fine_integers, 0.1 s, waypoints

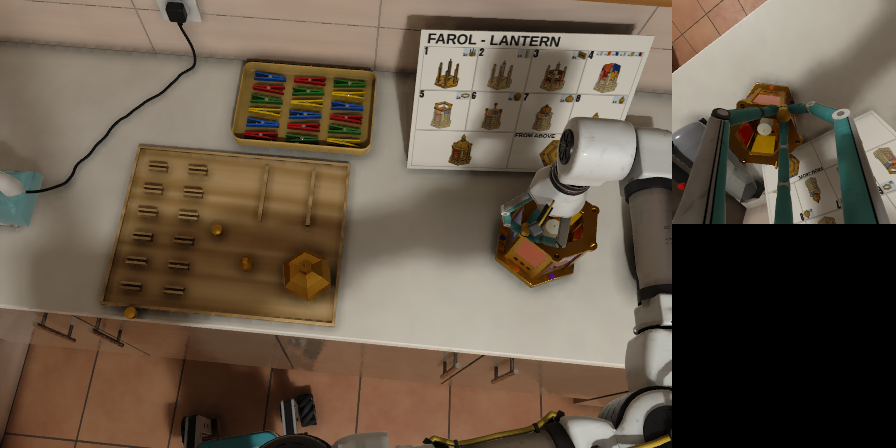R 372 -653 1065, 0 0 -100, 96 27 0, 17, tips 0 -16 199, 13 6 198, -12 7 199. Base. Camera 63 -264 2041, 36 -6 -93, -16 -99 0
37226,-65315,106477,-19010,-25002,47,1688,0,-1559,19863,1341,628,19842,-1246,667,19855,0,0,0

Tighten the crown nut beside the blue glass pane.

37198,-65291,106693,-21707,-22678,46,191,0,-1359,19863,941,428,19742,-946,467,19755,-2,6,2
